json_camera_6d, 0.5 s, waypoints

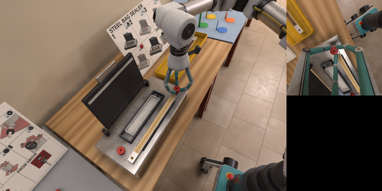R 146 -28 715, 13 60 79, -5 80 -59, 23, tips 0 -18 199, 17 3 198, -11 14 198. Base. Camera 1532, -13 -59 -79
{"arm": {"position": [0.146, -0.028, 0.715], "rotation": [0.990, -0.038, -0.138, -0.052, 0.803, -0.594], "gripper": 0.023, "thumb": [0.000, -0.018, 0.199], "index": [0.017, 0.003, 0.198], "middle": [-0.011, 0.014, 0.198]}, "base": [0.000, 0.000, 0.000]}

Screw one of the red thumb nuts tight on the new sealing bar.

{"arm": {"position": [0.145, -0.029, 0.712], "rotation": [0.986, -0.159, -0.046, 0.099, 0.787, -0.609], "gripper": 0.025, "thumb": [0.000, -0.020, 0.199], "index": [0.018, 0.004, 0.198], "middle": [-0.013, 0.014, 0.199]}, "base": [0.000, 0.000, 0.000]}
